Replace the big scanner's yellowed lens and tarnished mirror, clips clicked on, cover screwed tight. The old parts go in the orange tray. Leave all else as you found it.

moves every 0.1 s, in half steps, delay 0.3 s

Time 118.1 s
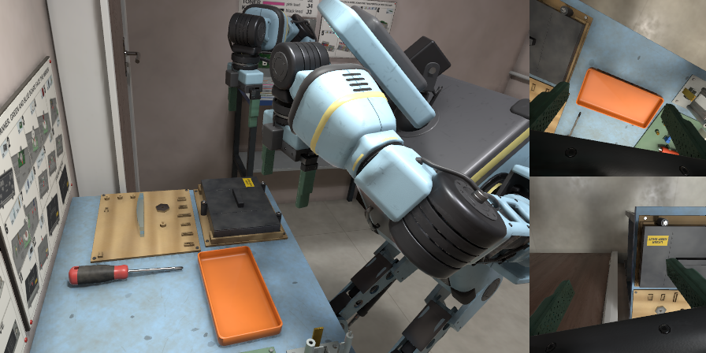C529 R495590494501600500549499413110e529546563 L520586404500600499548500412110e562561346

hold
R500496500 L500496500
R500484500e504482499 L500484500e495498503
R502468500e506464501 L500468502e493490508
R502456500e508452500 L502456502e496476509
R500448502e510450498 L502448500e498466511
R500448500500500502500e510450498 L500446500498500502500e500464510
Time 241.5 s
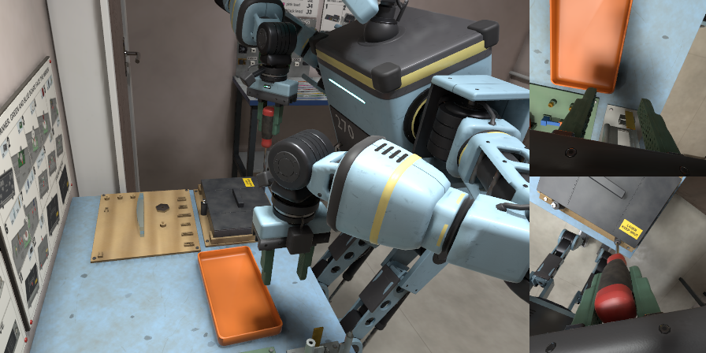C529 R513591476501600501408501539029e484522546 L521610372500600500596500528050e586557330

R498506500500378500500e487532497
R498506500502376502500
R500506500502376502500e490528490
R500506500502376502500
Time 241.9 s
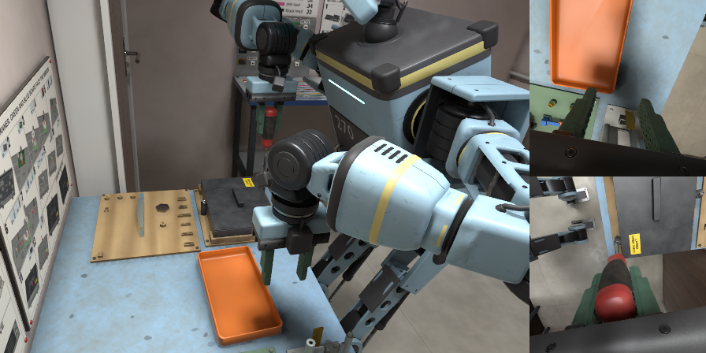C529 R513591475500600501412501453029e481528546 L521610372500600500596500528050e586557330

R500508500502376500500e491530494
R500508500502376500500e492528493
R500508500502376502500e492532491
R502508502502376502500e492534491
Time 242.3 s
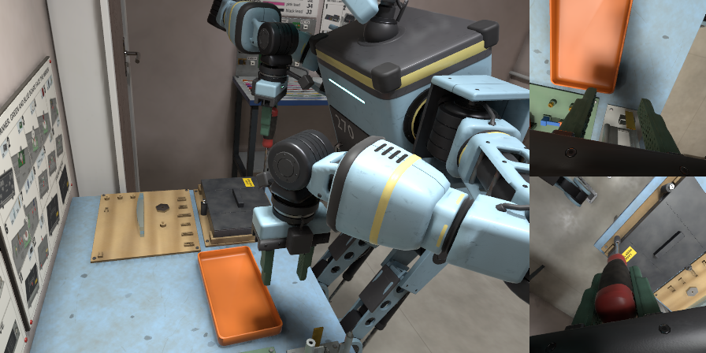C529 R513591475498600501482500402029e479533544 L521610372500600500596500528050e586557330

R502508502502376502500e493530495
R500506502504384501500e493526495
R500498502504426501500
R499488504504480499500
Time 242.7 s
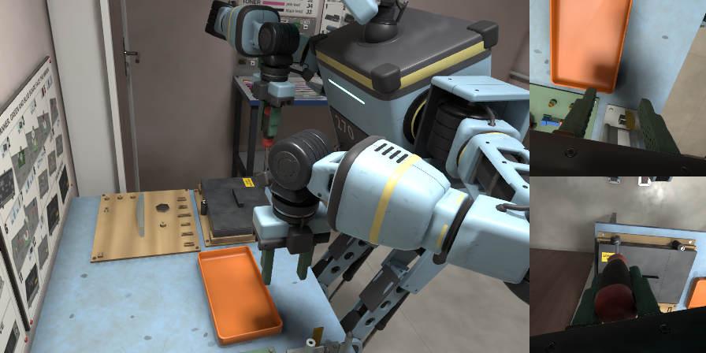C529 R513591474498600499566501425029e478539544 L521610372500600500596500528050e586557330

R499488504502542500500
R498494500500592500500e505472505
R498498500500616500500
R498498500500620498500
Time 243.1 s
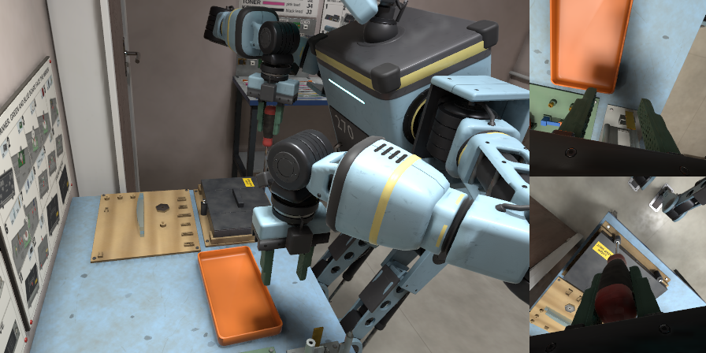C529 R513590474499600499595501467029e477541543 L521610372500600500596500528050e586557330

R498500502500620498500e509470506
R498500502500620498500
R498498502500620500500
R498500502500620498500e510474508
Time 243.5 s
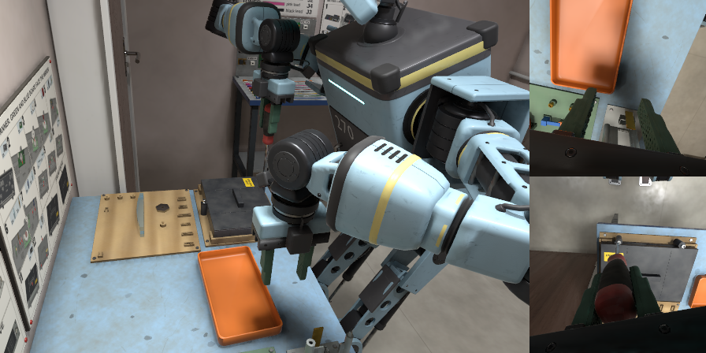C529 R513589475498600501545502411029e478536543 L521610372500600500596500528050e586557330

R500498502500622498500
R503498504500620500500
R502500502500622500500e513470505
R502500502500620498500
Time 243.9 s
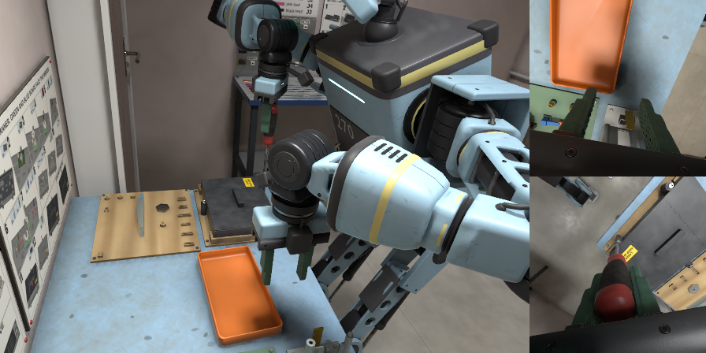C529 R512589475500600502458502409029e480530545 L521610372500600500596500528050e586557330

R502498502500620498500e517468505
R502498502500620500500
R502500500500622500500e519464502
R504500499500618498500
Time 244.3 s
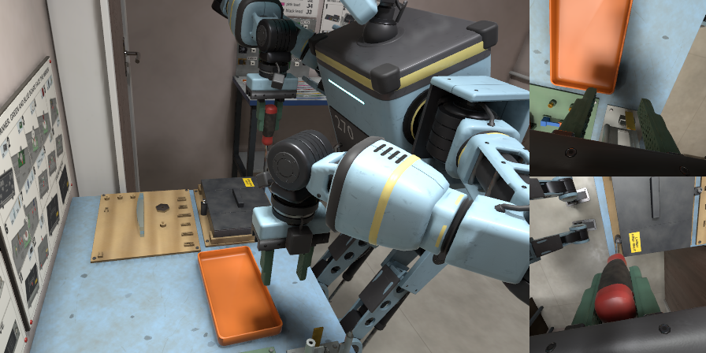C529 R513589476501600502403502476029e483524546 L521611372500600500596500528050e586558330

R504498497500620498500e523462501
R504500497500620498500
R504500497500620500500
R502500498500622500500e527458492
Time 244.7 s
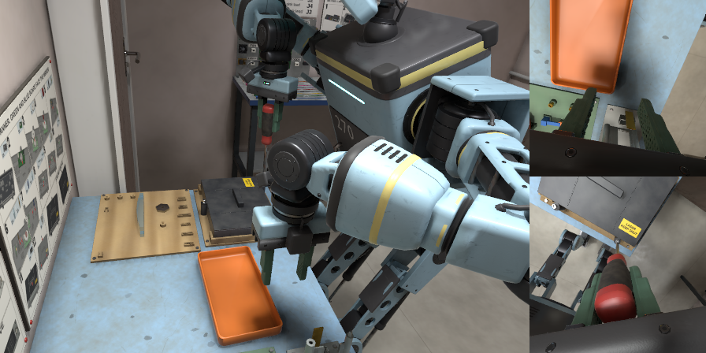C529 R513589476502600500420501560029e487516547 L521610372500600500596500528050e586557330

R501508496500620498500
R499516496500612498500e525464484
R500514498500570498500e519476486
R500506500500526500500e507492494
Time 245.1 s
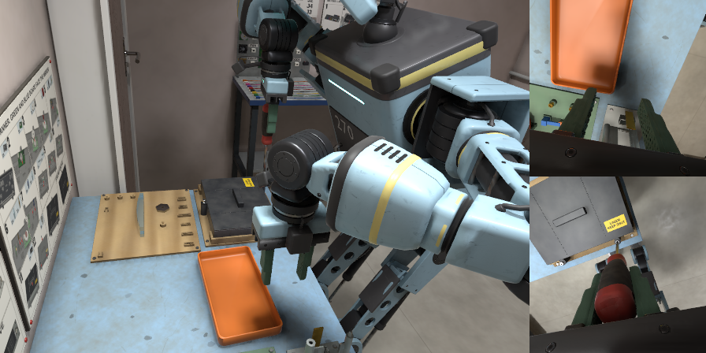C529 R514589476501600499497501600029e492508546 L521610372500600500596500528050e586557330

R500506500500504500500
hold
R500506500500490500500
R500506502500448500500e455560511
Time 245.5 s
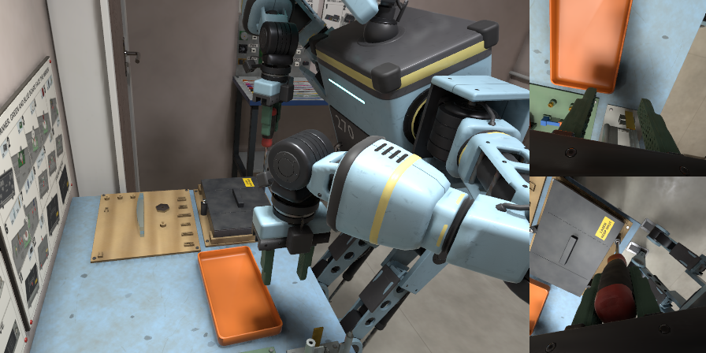C529 R514591475500600498549501587029e496502544 L521610372500600500596500528050e586557330

R499506504500404500500e441584519
R495506507500384500500
R497506505500378500500
R499506504500378502500
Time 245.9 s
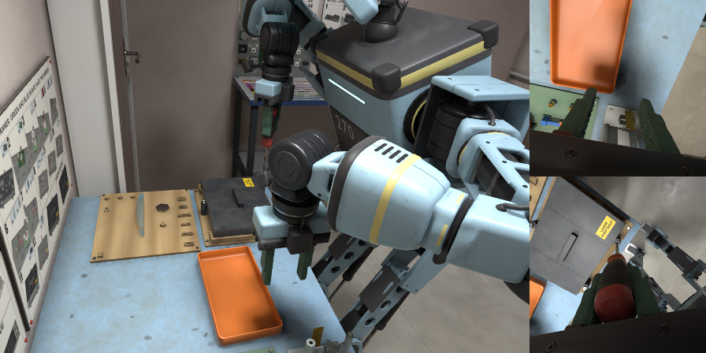C529 R514591475500600499535501594029e492507545 L521610372500600500596500528050e586557330

R496506503502378502500e481536496
R495506503502376502500
R495506503500376500500e485534497
R496506503500376502500
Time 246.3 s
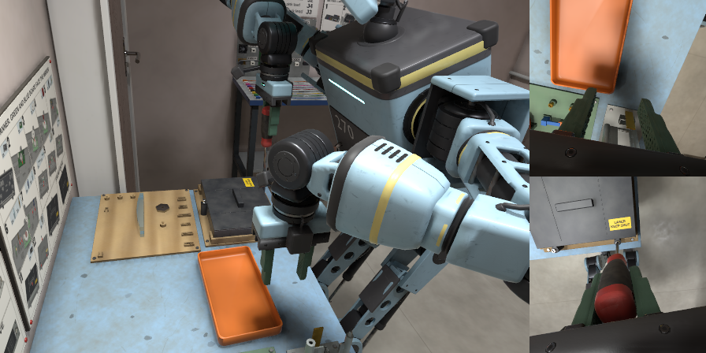C529 R514591476501600499452501588029e485519547 L521610372500600500596500528050e586557330

R496506503500376502500
R496506501502376502500e486532493
R496506501502378500500
R496506501502378502500e488532492
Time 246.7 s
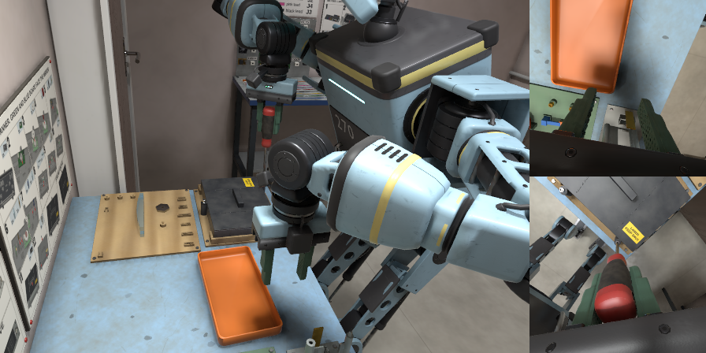C529 R513591476501600501401501517029e482525546 L521610372500600500596500528050e586557330

R498506500502376502500
R498506500502376502500e490528492
R498506500502378500500
R500506500502382500500e495512497
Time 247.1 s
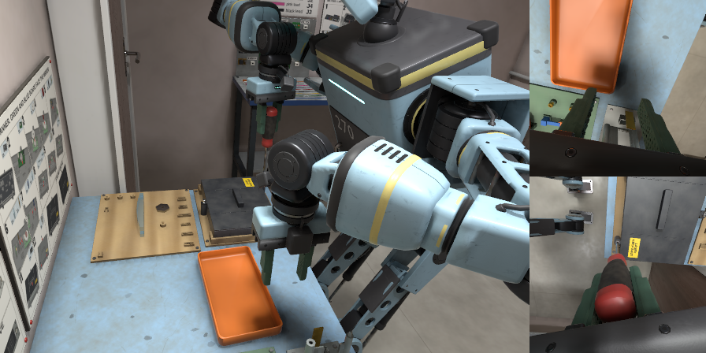C529 R513591475500600501425501434029e480531545 L521610372500600500596500528050e586557330

R500506500502386502500
R502506500502384502500e494520493
R502506502502380502500
R502506502502378502500e494526493
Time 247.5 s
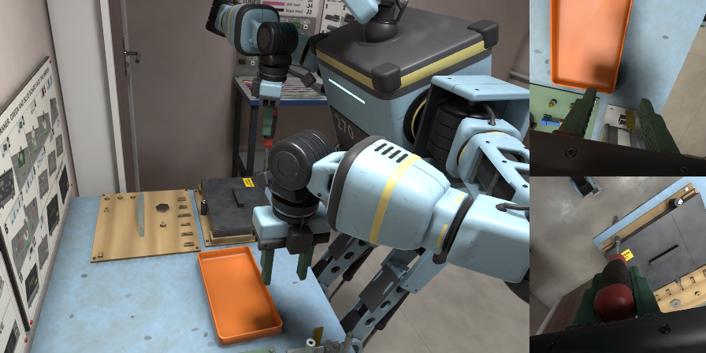C529 R512591475499600500504500400029e478536544 L521610372500600500596500528050e586557330

R500506502502380502500
R500498502504416499500
R501490504
R499488504502532500500e506478499
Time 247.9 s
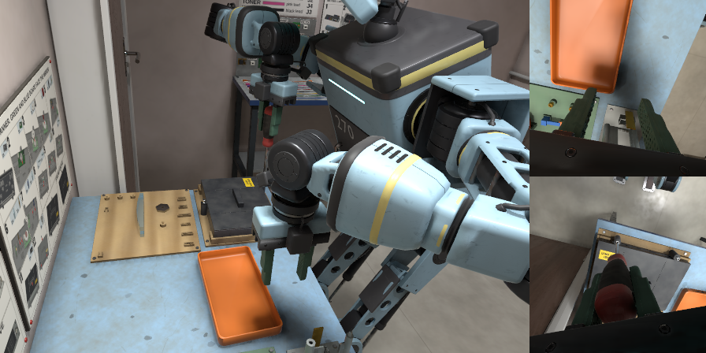C529 R513590474498600498578501437029e477540543 L521610372500600500596500528050e586557330

R498492500500586500500e508468500
R498496500500614500500e505474505
R496498501500618498500e507474505
R496500501500618498500
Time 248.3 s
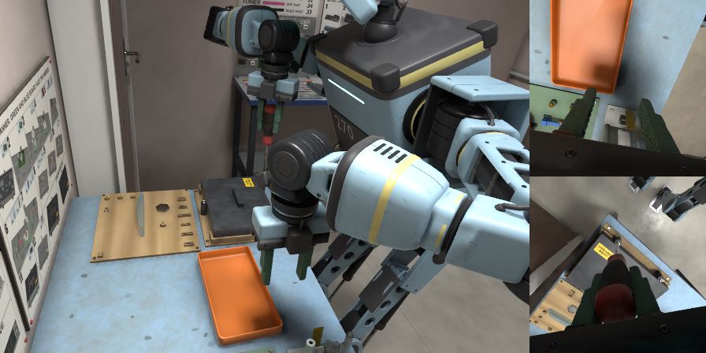C529 R513589475499600499591501459029e477540543 L520610372500600500596500528050e586557330

R498500502500612498500
R500500502500612500500
R498498502500616500500
R500500502500618498500
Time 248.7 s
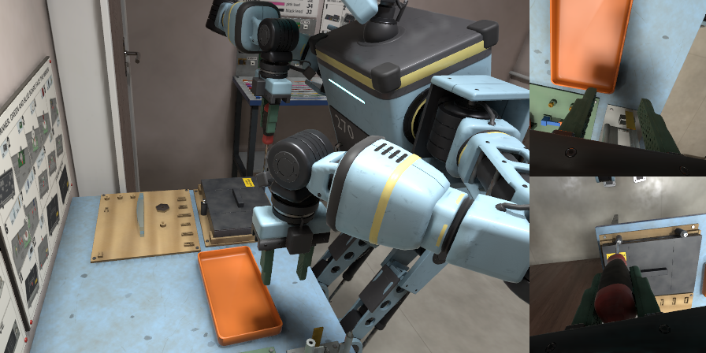C529 R512589475499600501529501404029e479535544 L521610372500600500596500528050e586557330

R501500504500620498500
R503500504500622500500e512470508
R502498502500620500500
R504498501500620498500e515468505
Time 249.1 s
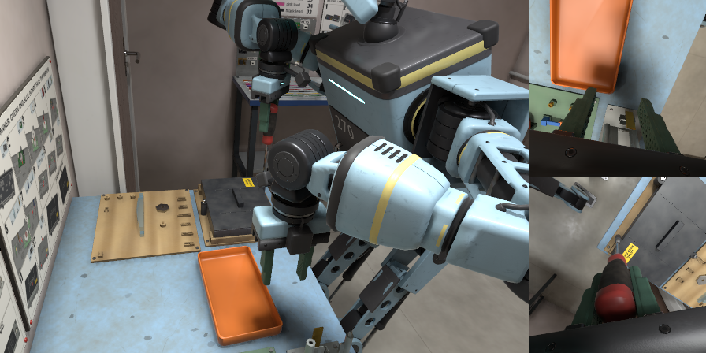C529 R512589475500600502447501415029e480531545 L521610372500600500596500528050e586557330

R502498500500622498500
R502500502500620500500
R502500500500620500500e517466503
R504498497500620498500
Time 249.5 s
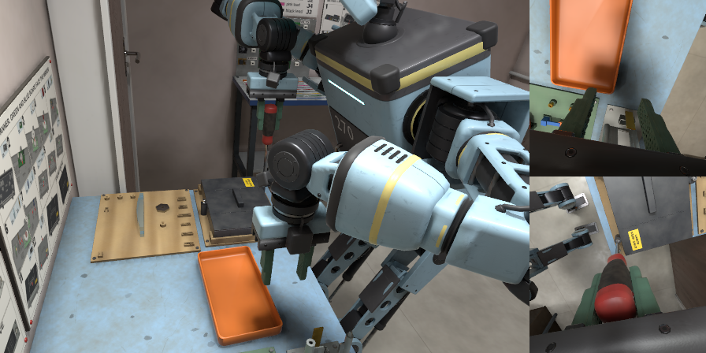C529 R513589476501600502401501489029e482525546 L521610372500600500596500528050e586558330

R504498497500620498500e521462502
R502500500500620498500
R502500498500620500500
R502506498500620498500e527460490
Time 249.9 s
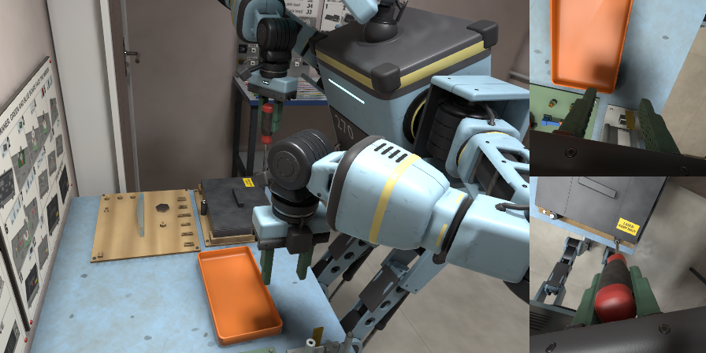C529 R513589476502600500429501571029e486518547 L521610372500600500596500528050e586557330

R501514496500618498500
R502514498500588498500
R500508498500542500500
hold
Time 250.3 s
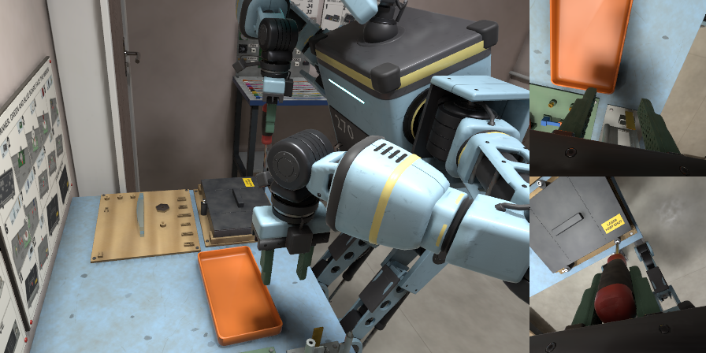C529 R514589475501600499511501599029e491510547 L521610372500600500596500528050e586557330

hold
R500506502500490500500
R500506502500450500500e473542506
R499504504500406502500
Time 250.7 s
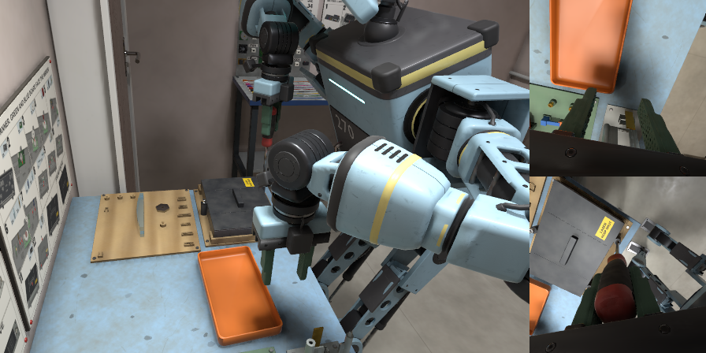C529 R514591475500600498549501587029e493506545 L521610372500600500596500528050e586557330

R497504505502384500500
R497504505502382500500
R497504505500378502500e480538500
R497506505500378502500
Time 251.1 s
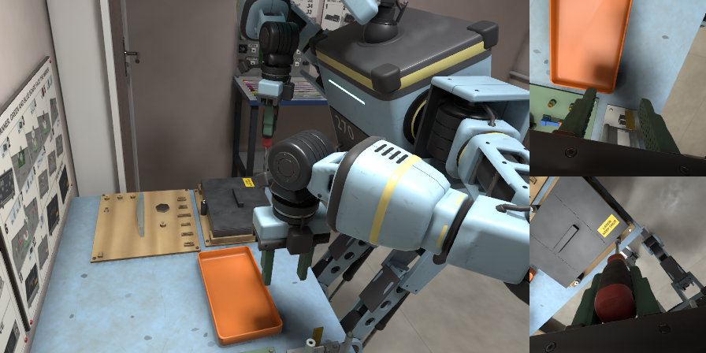C529 R514591475501600498516501599029e489512546 L521611372500600500596500528050e586558330

R496506503500380502500
R496506503502380502500e483534495
R496506503502380502500
R496506503502378502500e485532495
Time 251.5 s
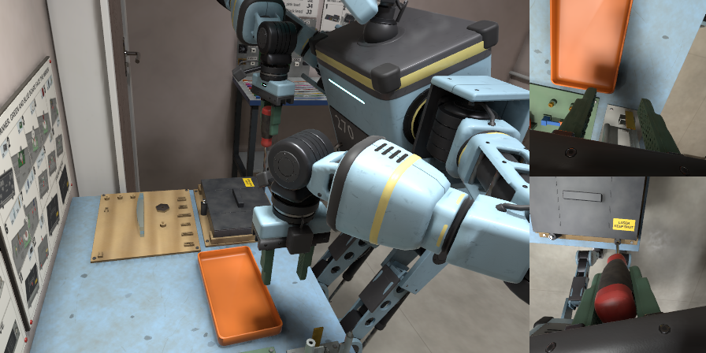C529 R514591476502600500435501576029e485520547 L521610372500600500596500528050e586557330

R496506501502378500500
R496506501502380500500e489528494
R496506501502380500500
R498506500502380502500
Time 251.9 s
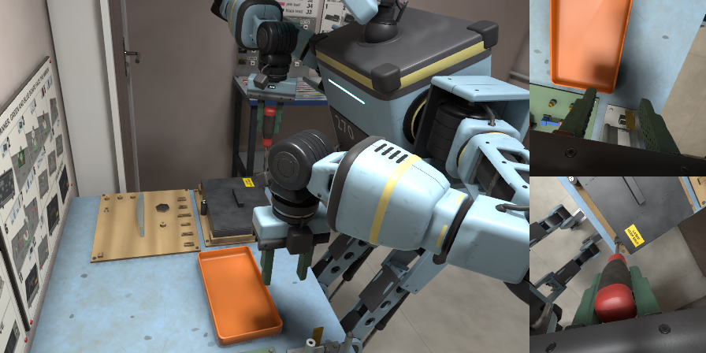C529 R513590476501600501400501499029e482527546 L521610372500600500596500528050e586557330

R498506500502378502500e490530490
R498506500502380502500
R498506500502382502500e495514497
R500506500502388502500
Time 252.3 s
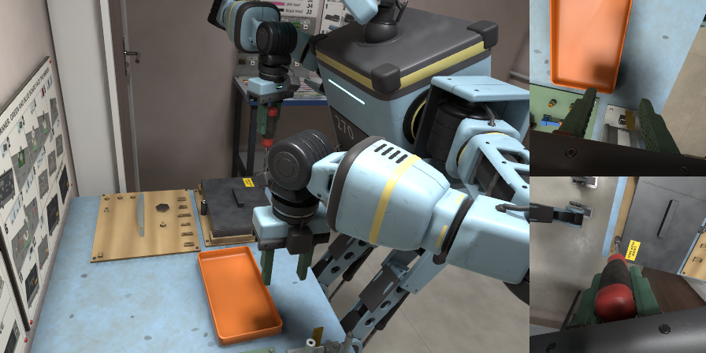C529 R513590475499600501437501422029e479533545 L521610372500600500596500528050e586557330

R500506500502386502500e495518495
R500506502502382502500
R500506502502378502500e495524495
R502506502502378502500
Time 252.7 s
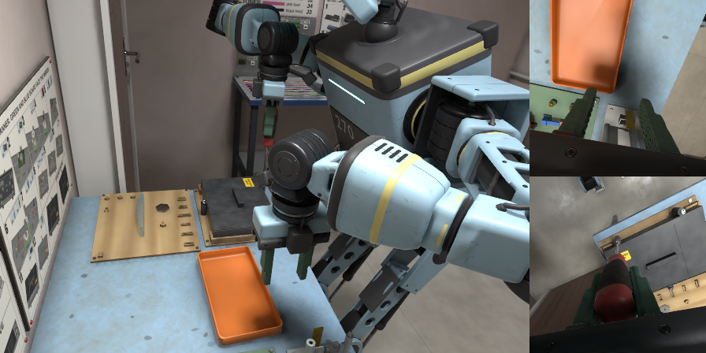C529 R513590475498600500516500401029e478536544 L521610372500600500596500528050e586557330

R502506502502380502500
R503506504502382502500e496526493
R501506504502418502500
R499506504502464502500
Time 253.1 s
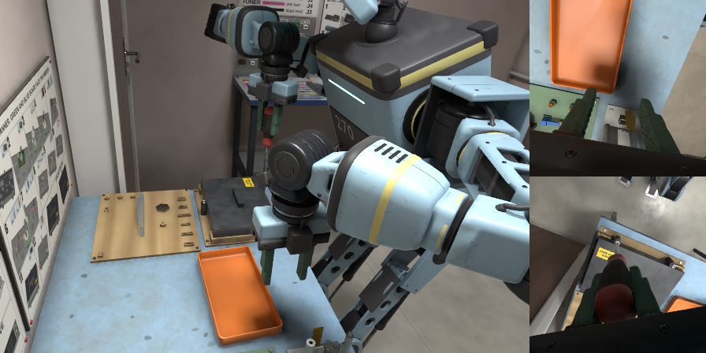C529 R513590474498600498586501448029e477541543 L521610372500600500596500528050e586557330

hold
hold
R498474502 L498500500500500500490
R495442503502500500500
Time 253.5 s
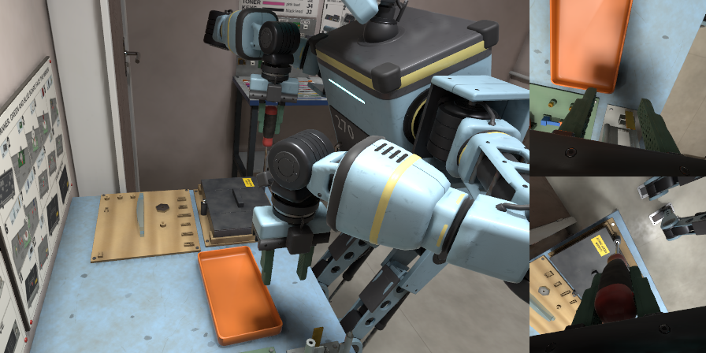C529 R514590474499600497600501504029e476544543 L521610372500600500596500528050e586557330

R478426503497512496500
R458430505489528494500e512476547 L502500500
R428460509481548490500e514500577
R404494510476562485500e515532589 L499500506
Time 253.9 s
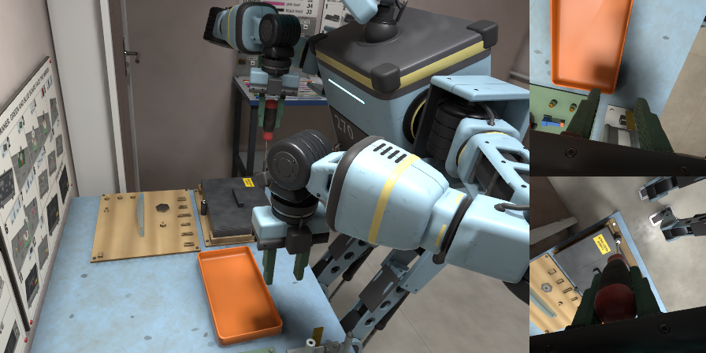C529 R513584475499600498600501504029e477541543 L520610372500600500596500528040e586557330

R394512512475568481500e517542582 L490500531
R394512510477568478500 L481500557
R394510510478568474500 L476500581
R394508512478566472500 L471500596
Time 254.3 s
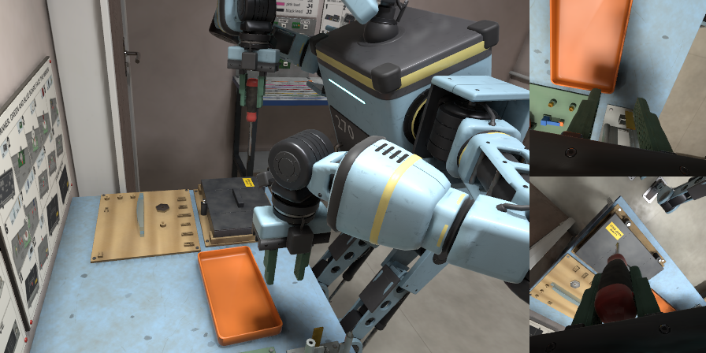C529 R499576476504599486596492472029e480542557 L521610373500600500596500528040e586557330

R394510512479564470500 L470502602e401498533
R398510511481562467500 L470500602e400494541
R412508510485552468500 L470500602e400496550
R434508508488538474500 L472502600
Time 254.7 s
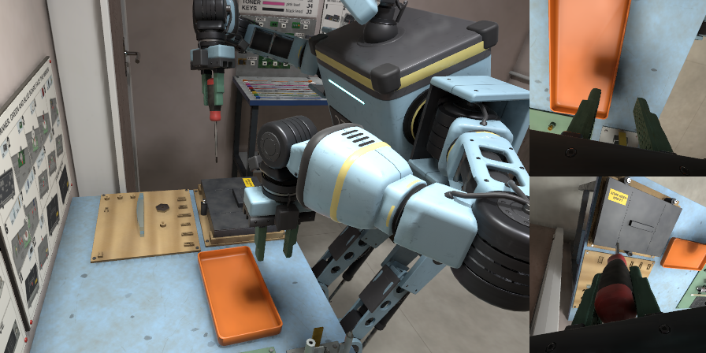C529 R476578478510594466567468433029e483550570 L516610389500600500596500528040e570558334

R466504503493520487500 L472500600502502500500
R490500500 L470500602
R500498498 L470500602
R500500498500500500500 L470500600
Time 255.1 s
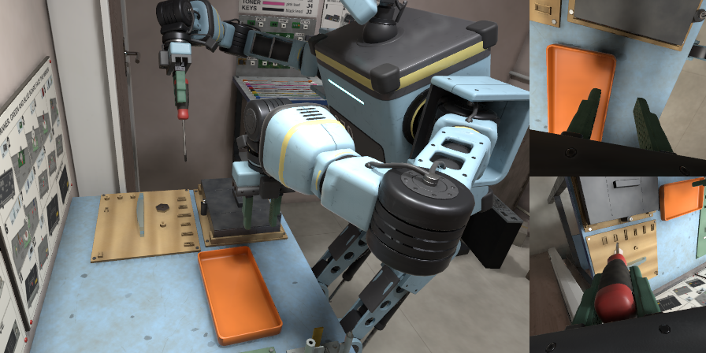C529 R458581480515586451528449419029e485555573 L510611411500600499596500528040e549557344

R500500500 L472500600e434494583
L472500598
L476500581
L483502563
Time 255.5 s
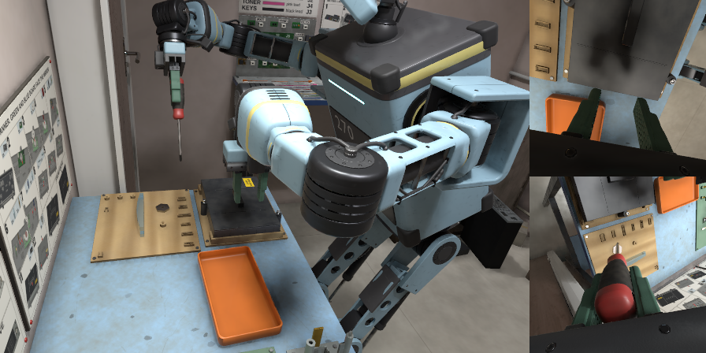C529 R456581480515585450525448418029e485555573 L503610433500600500596500527040e531558360

L491500533
L496500511
hold
hold
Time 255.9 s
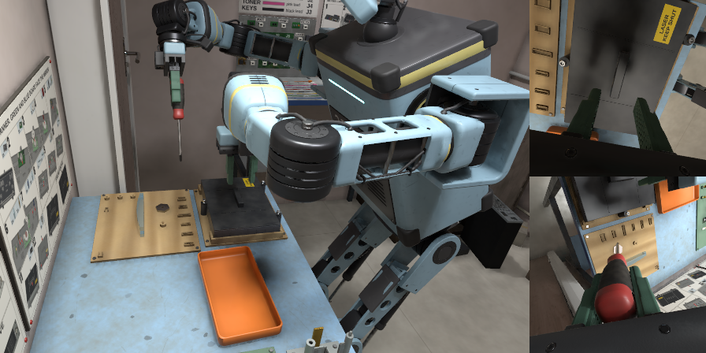C529 R456581480515585450525448418029e485555573 L498611451500600500596500527040e521558376

L500522500500500500488
L500544500
L500550500
L502546500
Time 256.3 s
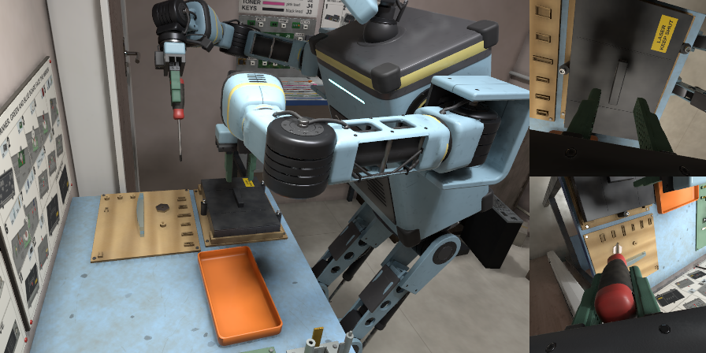C529 R456581480515585450525448418029e485555573 L498611452500600500596500527040e521558378

L500538500
L500530500
L500516500
L500506500
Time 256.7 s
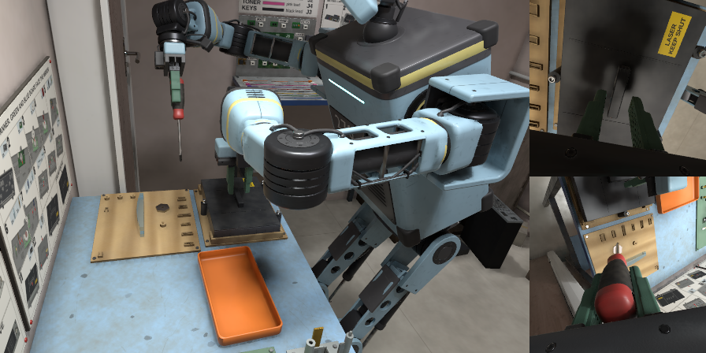C529 R456581480515585450525448418029e485555573 L498620452500600500596500527028e521563378

hold
hold
L500500500500500500472
hold
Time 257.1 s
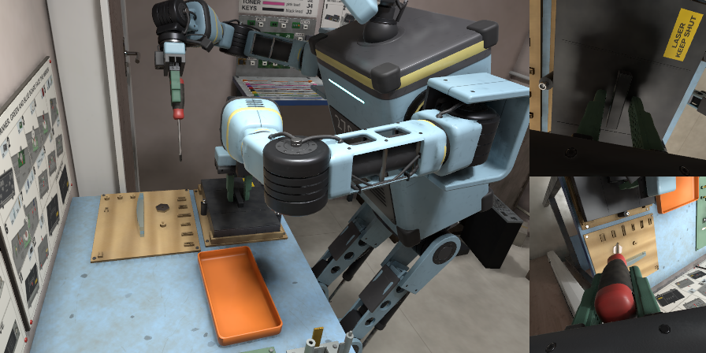C529 R456581480515585450525448418029e485555573 L498624452500600500596500527028e521565378

hold
hold
hold
hold
hold
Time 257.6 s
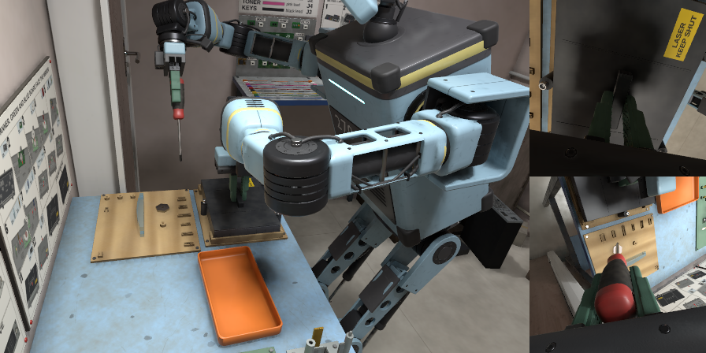C529 R456581480515585450525448418029e485555573 L498624452500600500596500527014e521565378

hold
L500494500
L500486500
L500482500
L500484500
L500490500
hold
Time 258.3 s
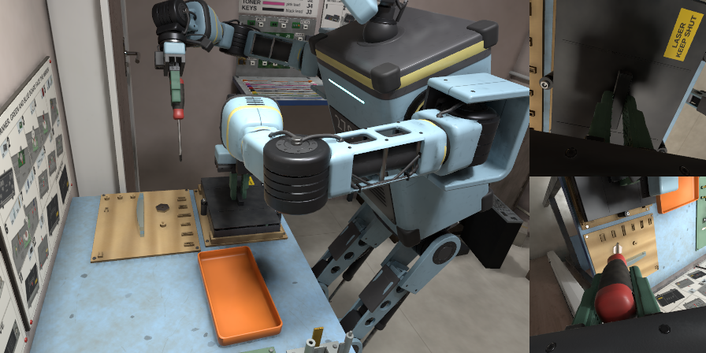C529 R456581480515585450525448418029e485555573 L498623452500600500596500527013e521565378

L502498500
hold
L500498500
hold
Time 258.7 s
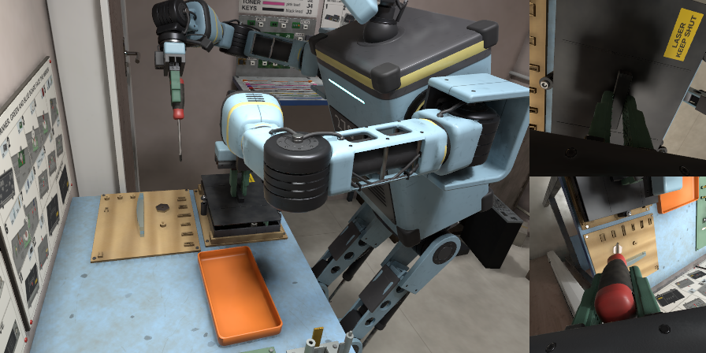C529 R456581480515585450525448418029e485555573 L498621452500600500596500527013e521564378

L494486489
L484468475
L470472447
L457490421
L447504405
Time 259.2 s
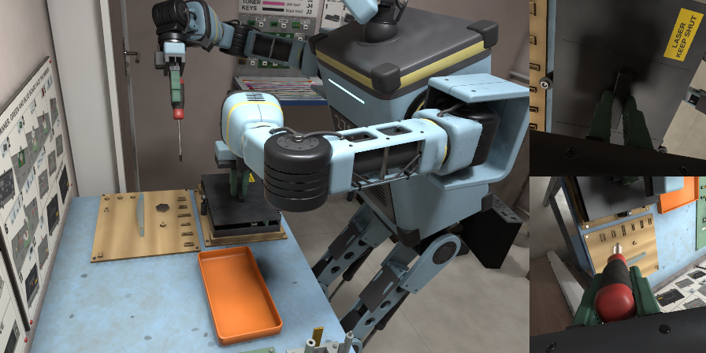C529 R456581480515585450525448418029e485555573 L498620451500600500596500527013e521563377

L444506401
L445506403
L445504405
L445506403e521494473
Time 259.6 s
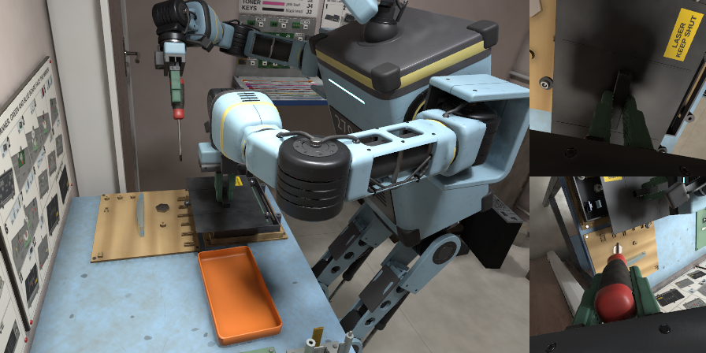C529 R456581480515585450525448418029e485555573 L489617436500600500596499527013e526561368

L445506403e518492478
L447504403
L447504403
L445504405
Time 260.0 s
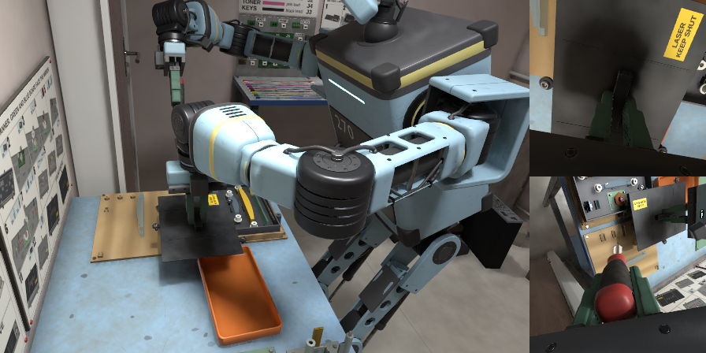C529 R456581480515585450525448418029e485555573 L477618415501600501596499527013e532561360

L445506405
L456516417
L471530430
L487540450
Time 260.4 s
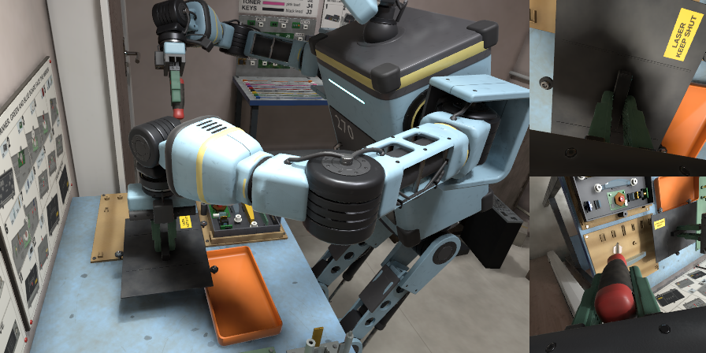C529 R456581480515585450525448418029e485555573 L465619394501600501596499527013e533561358

L501544467
L506538478
L507526484
L503516487
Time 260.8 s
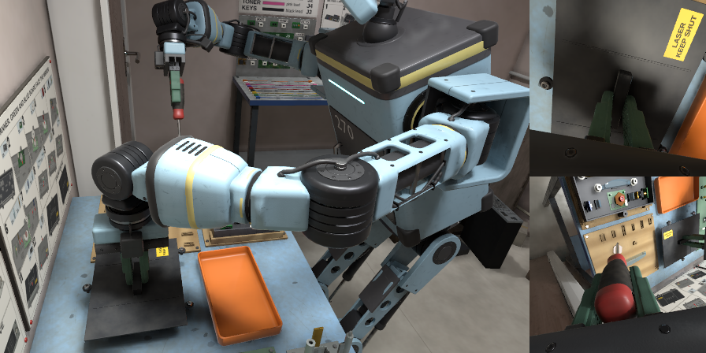C529 R456581480515585450525448418029e485555573 L458625379501600501596499527013e533564359

L504512489
L505508493
hold
L502504498
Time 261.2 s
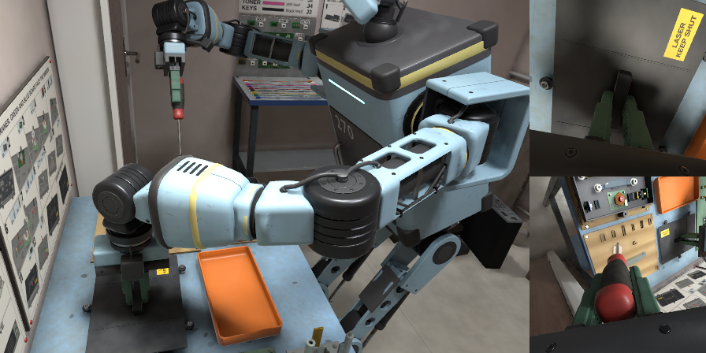C529 R456581480515585450525448418029e485555573 L459631375500600501596500527013e534567358

hold
L500504500500500500537
R516502487
R539506469 L500502500
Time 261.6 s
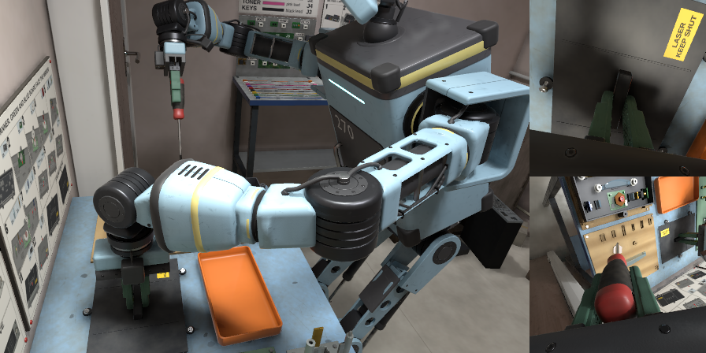C529 R456581480515585450525448418029e485555573 L460632374500600501596500527013e535567358

R561510452e493496487 L500478500
R574512444e492494483 L500448500500498500500
R577512441500502502500 L505430515504478501500
R579512438 L512430538513452503500
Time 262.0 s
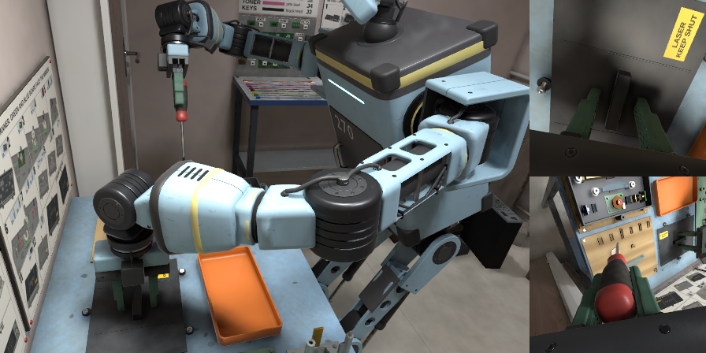C529 R460581477515585450525448418029e484555572 L460633374500600501596500527049e535568358

R568514447 L523450552520434500500
R556508457 L525456558524424499500
R533504475 L525464562527422494500
L524464566529420492500
